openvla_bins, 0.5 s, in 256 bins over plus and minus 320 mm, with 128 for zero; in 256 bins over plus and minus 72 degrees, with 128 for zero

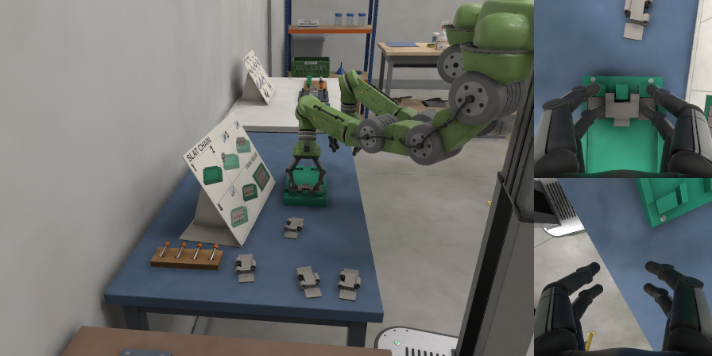R 302 -111 1584, 2 90 43, -88 -19 44, 63, tips 18 -40 147, 18 40 146, -18 40 146, -18 -40 146. L 128 25 1378, -4 100 3, -99 -4 12, 63, tips 18 40 147, 18 -39 146, -18 -35 147, -18 36 147. Base. Camera 672, -2 -90 -43

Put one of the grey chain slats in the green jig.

128 128 128 128 128 128 128 128 128 128 128 128 128 128 128 128 128 128 128 126 122 121 130 131 129 129 128 128 128 128 128 128 128 126 128 128 129 128 128 128 128
